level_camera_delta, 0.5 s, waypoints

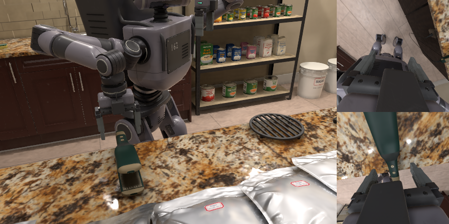R -159 415 702, 0 100 0, -96 0 -27, 94. L 137 213 1128, 0 100 0, -49 0 -87, 94. Camera 506, -2 45 89, 100 4 0

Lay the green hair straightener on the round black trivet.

R504576495
